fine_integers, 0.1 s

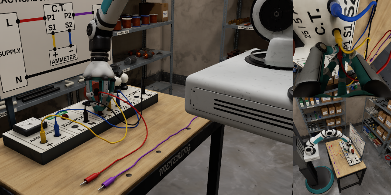R 591 72 874, -22 29 -93, -57 73 37, 14, tips 0 -27 145, 8 -4 147, 7 8 146, -5 7 147, -7 -4 150. Base. Camera -137 677 1267, 61 -71 -36, -76 -65 -1
59099,7211,87444,9691,-28138,-5413,1442,0,-2702,14500,840,-383,14721,678,772,14606,-462,693,14735,-682,-402,14981,0,0,0

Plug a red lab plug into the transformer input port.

59107,7128,86364,9681,-28130,-5449,0,0,-2545,14459,-85,14,14172,152,178,14171,73,-162,14184,432,148,14295,2,2,0
